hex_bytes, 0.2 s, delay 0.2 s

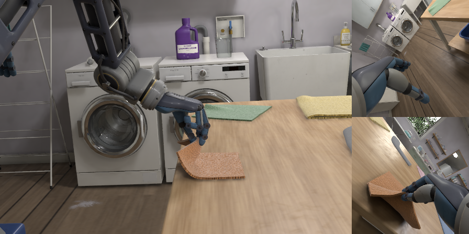R 30 257 929, 27 96 -2, 96 -27 -5, 0, tips 12 31 106, 21 41 105, 7 43 107, -9 36 47. L -370 103 961, 0 100 0, -7 0 -100, 81, tips 13 10 103, 18 -89 104, 3 -89 105, -11 -90 102. Camera 318, -1 22 98, 100 6 0

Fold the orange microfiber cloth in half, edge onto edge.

7F882280B84D7FB81AFFF800800800800800800800800800800800800800800800800800800000800800800800800800800800800800800800
